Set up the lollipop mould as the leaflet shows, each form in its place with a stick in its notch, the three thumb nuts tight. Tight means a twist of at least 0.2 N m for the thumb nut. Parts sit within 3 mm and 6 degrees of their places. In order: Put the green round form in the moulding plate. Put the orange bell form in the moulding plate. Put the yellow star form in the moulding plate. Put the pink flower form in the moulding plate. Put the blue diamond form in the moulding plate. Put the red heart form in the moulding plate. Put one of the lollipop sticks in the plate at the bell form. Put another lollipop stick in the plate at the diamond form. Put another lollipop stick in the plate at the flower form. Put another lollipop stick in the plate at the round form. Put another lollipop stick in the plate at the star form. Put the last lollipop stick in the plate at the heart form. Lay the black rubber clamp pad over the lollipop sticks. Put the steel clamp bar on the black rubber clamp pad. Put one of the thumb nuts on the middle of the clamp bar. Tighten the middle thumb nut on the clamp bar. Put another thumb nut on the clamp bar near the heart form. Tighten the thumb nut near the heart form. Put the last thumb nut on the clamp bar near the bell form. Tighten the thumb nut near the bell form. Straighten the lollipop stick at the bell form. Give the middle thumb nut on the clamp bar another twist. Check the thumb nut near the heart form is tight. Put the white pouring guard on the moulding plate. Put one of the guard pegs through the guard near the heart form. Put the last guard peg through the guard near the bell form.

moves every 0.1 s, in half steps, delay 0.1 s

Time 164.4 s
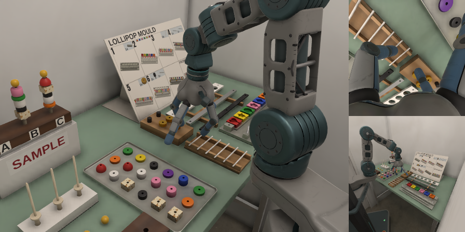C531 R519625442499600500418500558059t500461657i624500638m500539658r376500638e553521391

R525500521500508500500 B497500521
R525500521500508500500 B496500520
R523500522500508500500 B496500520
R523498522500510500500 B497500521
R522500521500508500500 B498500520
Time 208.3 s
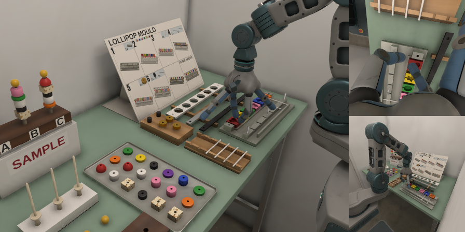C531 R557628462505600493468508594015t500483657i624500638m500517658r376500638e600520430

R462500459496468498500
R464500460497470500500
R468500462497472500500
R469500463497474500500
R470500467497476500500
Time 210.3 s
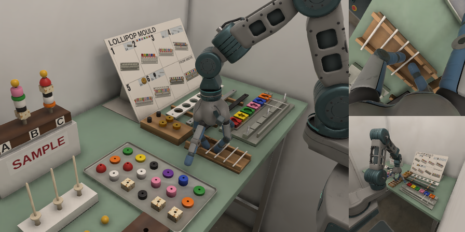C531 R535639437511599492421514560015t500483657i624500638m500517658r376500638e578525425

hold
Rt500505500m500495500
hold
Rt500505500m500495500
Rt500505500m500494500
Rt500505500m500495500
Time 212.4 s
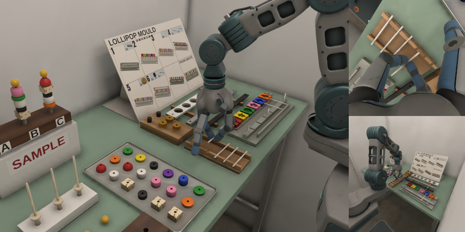C531 R537630439510599492423513562000t500491657i601500654m500509658r394500652e584523424

R526486528501520499500
R527494532503524500500
R530498533503528500500t500506497r497500498
R532500535503532500500r496500497e529496514
R536500537504534502500
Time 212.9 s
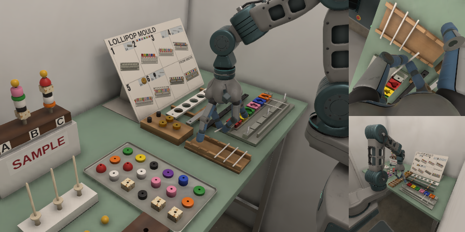C531 R544627447508599492438512578000t500491657i597500656m500509658r394500652e591521426

R539500540504536502500
R538500541503536500500
R538502541503536500500
R538500541504536502500
R536498540504536502500
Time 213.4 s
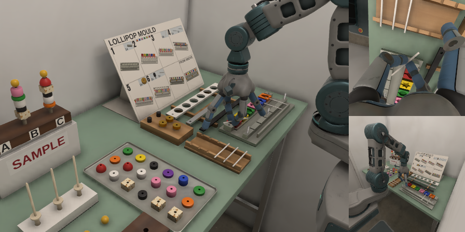C531 R555627459504600493470508595000t500491657i597500656m500509658r391500650e600520429

R538500541503538500500
R538500541503538500500
R539498540504536502500
R538498539506536500500
R536500540506536500500
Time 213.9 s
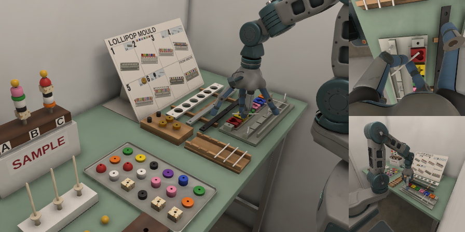C531 R565627470501600495505505600000t500491657i597500656m500509658r391500650e605520431

R538500541504536502500
R541498542504536502500
R539500540503536500500
R536500540503536500500
R534500540504534502500
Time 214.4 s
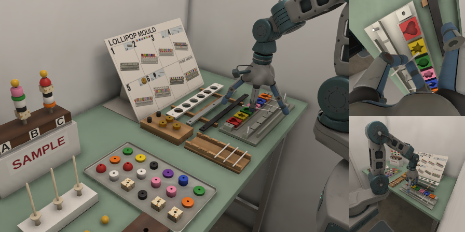C531 R574627480499600498535502594000t500491657i597500656m500509658r391500650e608520433

R534500537504532502500
R531502534503528500500
R528504531503522500500
R528510531503516500500
R530516530503512500500
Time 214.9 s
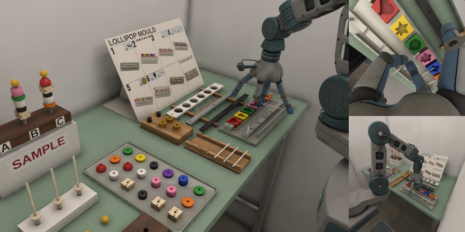C531 R582628489498600501558500582000t500491657i597500656m500509658r391500650e610520436

R527522530500508500500
R524522527500504500500
R519520521
R509520510
R504520504
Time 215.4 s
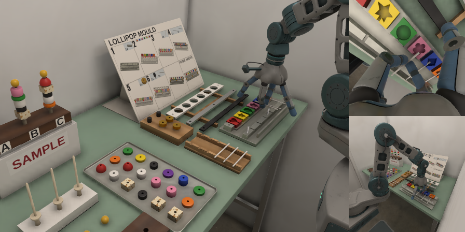C531 R589634496498600501562500579000t500491657i597500656m500509658r391500650e611522444

R501514501
R500508500500502500500
hold
hold
R500500500
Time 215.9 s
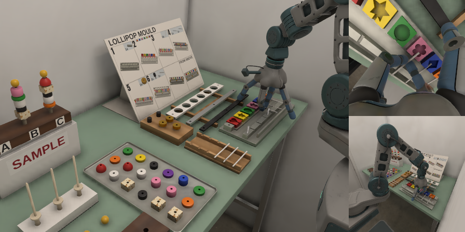C531 R589636497498600502562500578000t500491657i597500656m500509658r391500650e610523446

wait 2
R500502500
R501506499
R500506497
R500506500
R500506500
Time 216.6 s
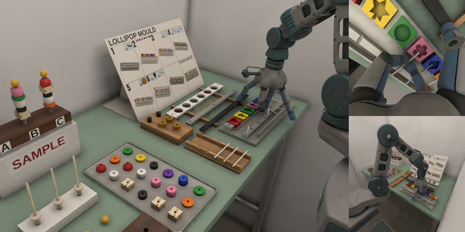C531 R589637496498600501562500578000t500491657i597500656m500509658r391500650e610523446

R500506500
R500506500
hold
hold
hold
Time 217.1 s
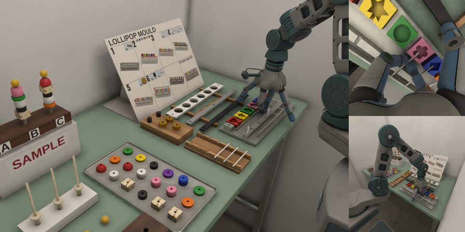C531 R589639496498600501562500578000t500491657i597500656m500509658r391500650e610523447

Rt500503499m500494497
Rt500499500m500499500
Rt500498500m500502500
Rt500496500m500504500
Rt500493500i508500496m500508499r496500497
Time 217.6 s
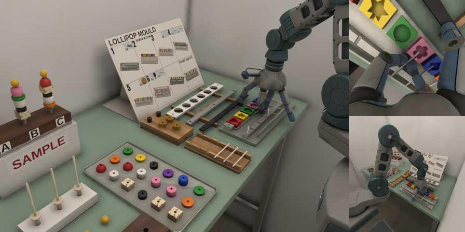C531 R589639496498600502562500578004t500488657i597500656m500511658r391500650e610523447

Ri517500491r493500495
Rt500497500i516500491m500504500
Ri517500488r494500495
Ri512500490r494500495
Ri509500492r494500495
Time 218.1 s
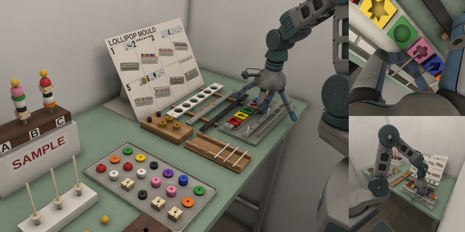C531 R589639496498600502562500578015t500483657i618500643m500517658r383500644e610523447

Ri505500496r494500495
Ri502500499r495500495
Ri501500500
R500494500i501500499
R500484500
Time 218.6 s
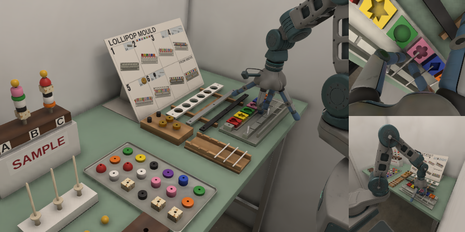C531 R589638496498600501562500578015t500483657i623500639m500517658r376500638e610523447

R495470494500498500500
R487460482500494500500
R476458468500488500500
R467466455497480500500
R463480450496474498500
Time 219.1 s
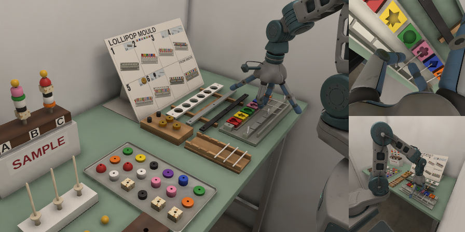C531 R585629491498600502557500582015t500483657i624500638m500517658r376500638e611521440

R464492454496468498500
R465498456496464498500
R467498457496464498500e498498489
R465498456496464498500
R467500455496464498500
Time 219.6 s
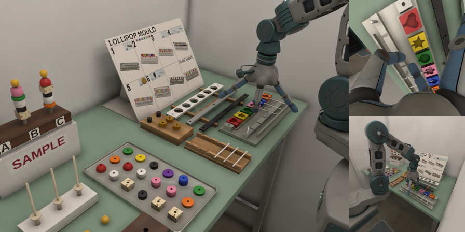C531 R575627478500600498526502597015t500483657i624500638m500517658r376500638e609520432

R467502455496464498500
R465500456496464498500
R465500456494464500500
R468500456496466501500
R468500456497466500500
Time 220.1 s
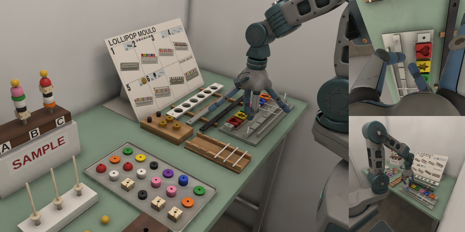C531 R567628467502600494496506600015t500483657i624500638m500517658r376500638e607520430

R467500457496464498500
R465502456496464498500
R465502456496464498500
R468500456496466498500
R467500457497466500500
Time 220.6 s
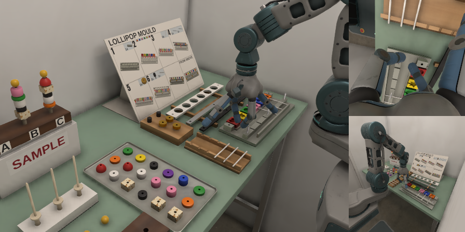C531 R558628455506600493463509593015t500483657i624500638m500517658r376500638e602520427

R468500459497468500500
R471500462496470498500
R472500463496470498500
R473500465497472500500
R475498466497474500500
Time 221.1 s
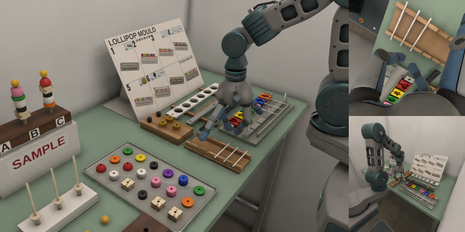C531 R549628443509599492436512576015t500483657i624500638m500517658r376500638e596520424

R476500471497476500500
R479502474497478500500
R480502475497480500500
R483506475497484500500
R484514477500490500500
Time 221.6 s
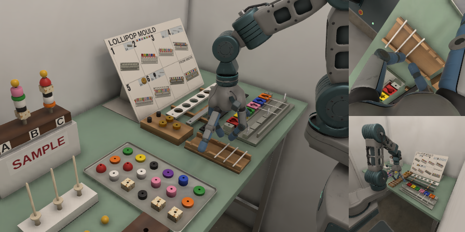C531 R544628436511599492422514562015t500483657i624500638m500517658r376500638e591521422

R485522481500494500500
R488528484
R492528491
R496526496
R499522499
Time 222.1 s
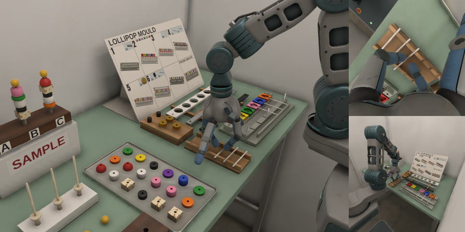C531 R541635432512599492421514560015t500483657i624500638m500517658r376500638e585522422

R500520500
R500516500
R500512500
R500506500
hold
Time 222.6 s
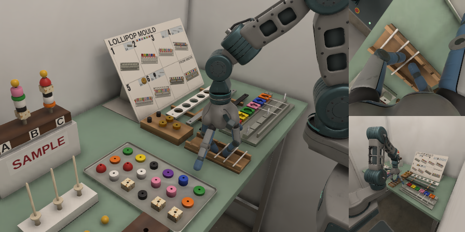C531 R541639432511599492421514560015t500483657i624500638m500517658r376500638e582523423

R500500500
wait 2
Rt500505500m500494500
hold
Rt500505500m500494500
Rt500505500m500494500
Rt500505500m500494500
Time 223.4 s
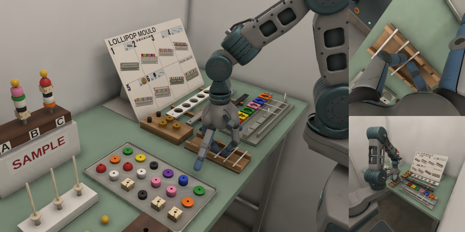C531 R541639432511599492421514560005t500488657i624500638m500512658r376500638e582523423

Rt500503500
Rt500503498i499500501m500494496r501500500
Rt500505496i496500504m500490493r504500503
Rt500506496i493500506m500490493r507500506
Rt500507496i493500506m500489494r507500505
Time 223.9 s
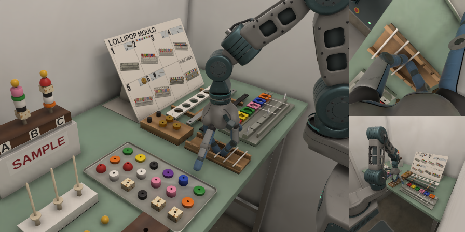C531 R541639432511599492421514560000t500490657i622500640m500509658r378500640e582523423

Rt500507497i493500506m500490495r507500505
R500498500i493500505r507500505
R500492500i493500505r507500505
R500484500i494500504r507500505
R500478500i493500505m500489494r507500505
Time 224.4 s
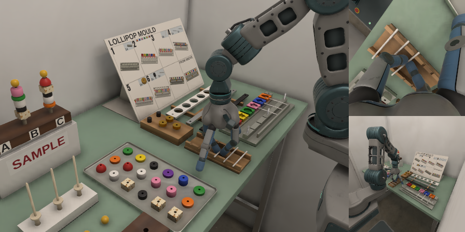C531 R541638432511599492421514560000t500491657i611500648m500509658r389500648e583523423

R501470501i493500504r507500504
R503466503500502500500i496500503r508500504
R507462507500504500500i499500500r508500504
R511462515500508500500i499500500
R515472519500514500500i502500499r504500502
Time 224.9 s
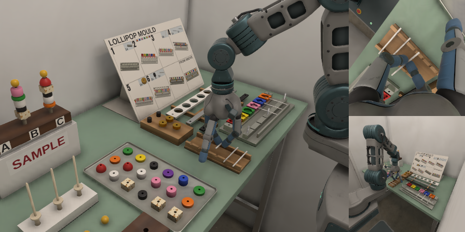C531 R542629433511599492422513561000t500491657i606500652m500509658r400500654e591521421

R519486524501520499500
R523496528503526500500i499500500
R524500532503530500500i501500499
R525500534503532500500
R527500535503534500500i497500501
